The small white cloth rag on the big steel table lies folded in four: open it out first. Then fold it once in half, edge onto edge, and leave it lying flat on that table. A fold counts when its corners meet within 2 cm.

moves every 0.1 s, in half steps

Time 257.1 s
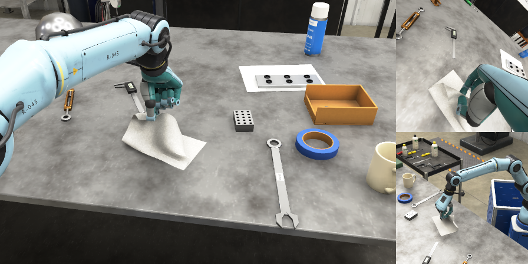C534 R472628451496596471514529595000t520545628i523561629m508553575r488552567l474550561e428561337

R520564552487470502500
R514572537490474501500
R508562523495480502500
R503540511
hold
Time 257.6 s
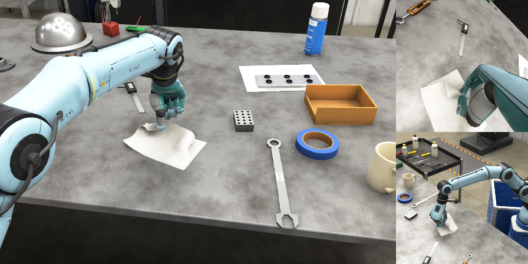C534 R475641457500594466498534594000t519546628i523561629m508553575r488552567l474550561e434572350

hold
hold
R495490502501506498500
R486482504501510498500
R477480508500514500500
R475488509500516500500
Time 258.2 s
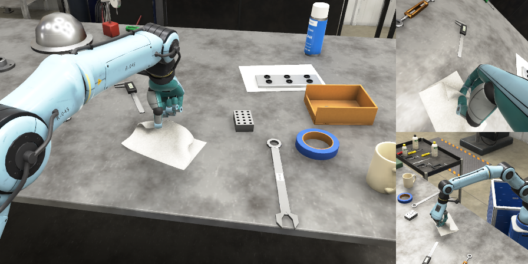C534 R473639458499594466503534594000t519546628i523561629m508553575r488552567l474550561e433571349

R479504509500514500500
R484516505500512500500
R489518503
hold
hold
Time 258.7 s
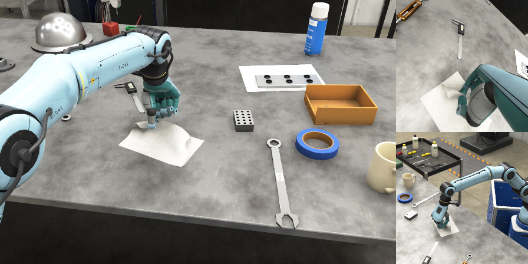C534 R470641459496594466510534593000t519546628i523561629m508553575r488552567l474550561e431570349

hold
R498478495507500499500
R495458488515500497500
R489440478522502496500
R485440474524502497500
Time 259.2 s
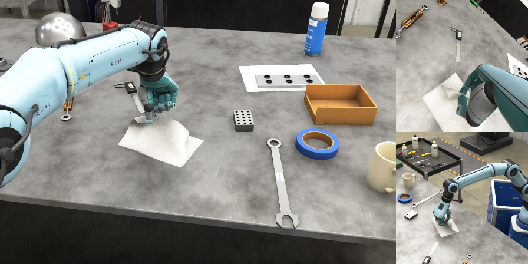C534 R469634457497597474511526596000t519545628i523561629m508553575r488552567l474550561e429566344

R484454475522500498500
R486466479514500499500
R493484487507500499500
R497492494
hold
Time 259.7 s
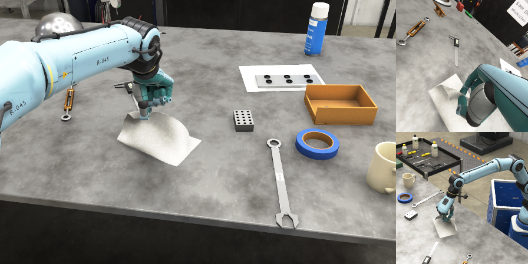C534 R467629454498598483511518598000t519545628i523561629m508553575r488552567l474550561e425559335

hold
hold
hold
hold
hold
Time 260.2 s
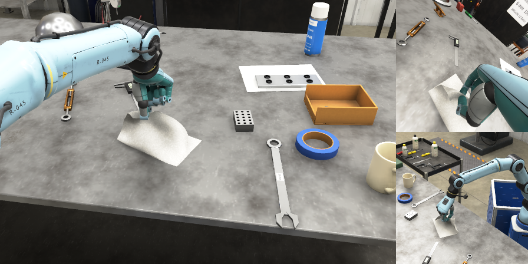C534 R467629454498598483511518598000t519545628i523561629m508553575r488552567l474550561e425559335

hold
R490514510497502501500
R481532519493504501500
R473552529490506501500
R475560530490508501500
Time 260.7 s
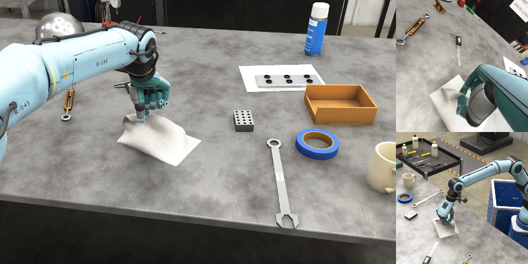C534 R464634458497598479513521597000t519545628i523561629m508553575r488552567l474550561e425561338

R483560527490508501500
R489554524493506501500
R498538517495504502500
R500518509497502501500
hold
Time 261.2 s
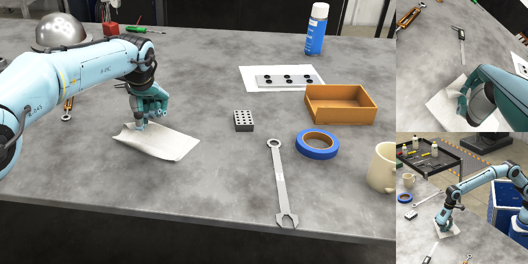C534 R462643461495597474517526595000t520545628i523561629m508553575r488552567l474550561e426566345

hold
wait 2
R509500500497500501500
R517498502495502502500
R524498506492502502500
R526498507490502501500
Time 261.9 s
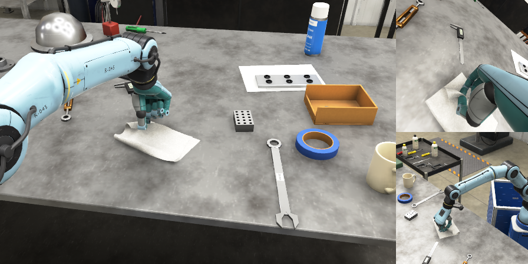C534 R464642462494596472517529594000t520545628i523561629m508553575r488552567l474550561e427568347

R525500509490502501500
R524498506490502501500
R516498504493502501500
hold
hold
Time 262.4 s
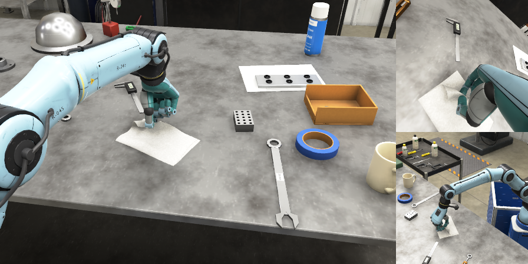C534 R468642463493594467518534592000t520546628i523561629m508553575r488552567l474550561e430573352

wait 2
Rt504520488i504482487
R499498502t503511493i502491492m500500503r500499502l501499502
Rt501494499i499510499m500499506r500498504l501499504
R500496504t500483501i497523500m500500508r500497510l501497507
R500498504503500499500t500480503i497523501m500499506l501498508
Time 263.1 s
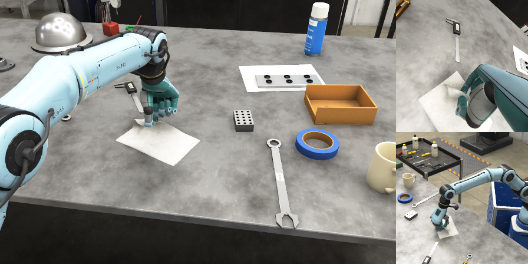C534 R468642463493594466518534592004t520540627i522571628m508552580r488549571l474548565e430573353

R499498506505500498500i498516501m500500503
R496500512510500499500t500494500i499505500m500499506r500500503l500500502
R495500518513500498500l500500501
R493502526518500496500
R493500530521500495500
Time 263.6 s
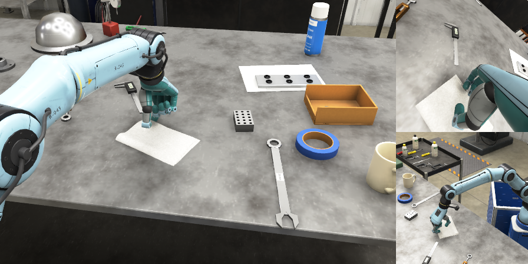C534 R468642466495596473519528594025t520526628i520586629m508551588r488548578l474546570e429572351

R493500535523500494500
R492498539523500494500
R492490541525500495500
R490482540525500495500
R492468532525500495500
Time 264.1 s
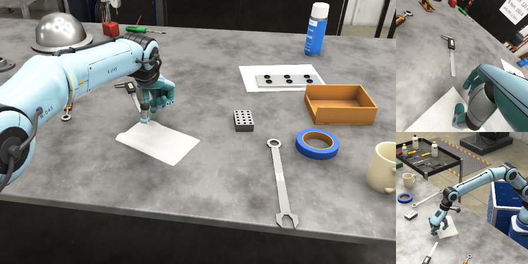C534 R466641475498599490519511598025t520526628i520586629m508551588r488548578l474546571e427570349

R495456522522500496500
R498462512
hold
R499496502503500499500
hold
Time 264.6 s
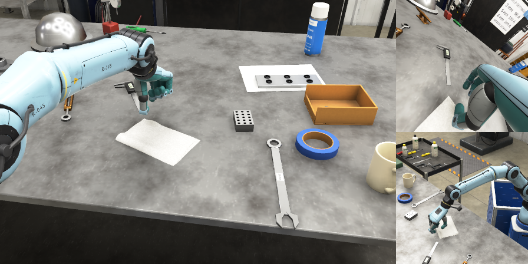C534 R465635479500600500519501598025t520526628i520586629m508551588r488548578l474546571e426567347

hold
hold
R499472490
R494446478
R484424450500502500500
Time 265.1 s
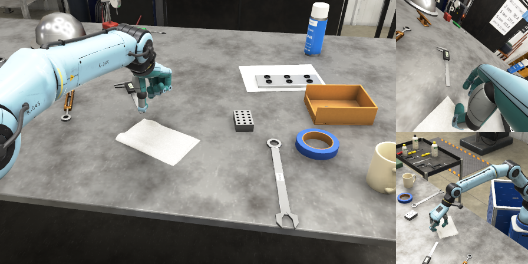C534 R465630477500600500519500598025t520526628i520586629m508551588r488548578l474546571e425566345

R476422423502502501500
R467432401503504499500
R465442388503504499500
R462456382503506499500
R461464379503506499500
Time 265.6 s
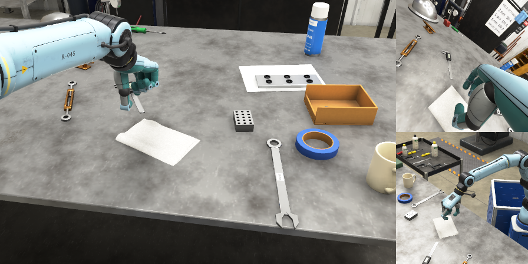C534 R458617455501600503522497597025t520526628i520586629m508551588r488548578l474546571e418552325

R459470378503506499500
R460476376503506499500
R458480375503504499500
R459484373503504499500
R459488373503506499500
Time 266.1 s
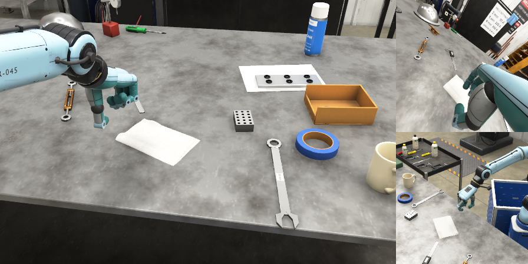C534 R449613429502600506526494596025t520526628i520586629m508551588r488548578l474546571e407542297

R461490374
R458492375501506498500
R461494379501506498500
R467496398
R476498423500502500500
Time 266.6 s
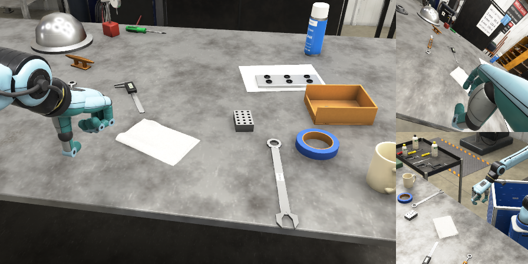C534 R441611404503600508530491595025t520526628i520586629m508551588r488548578l474546571e397540270

R485500456
hold
hold
hold
R500500500
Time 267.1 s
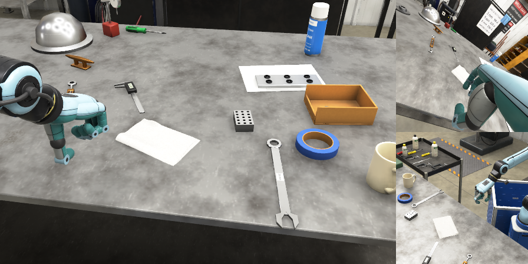C534 R440611400503600508530491595025t520526628i520586629m508551588r488548578l474546571e395541265

hold
hold
hold
hold
hold
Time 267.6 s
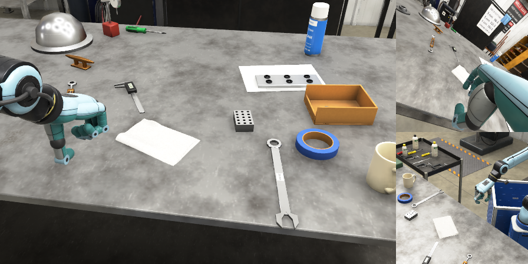C534 R440611400503600508530492595025t520526628i520586629m508551588r488548578l474546571e395541265

done
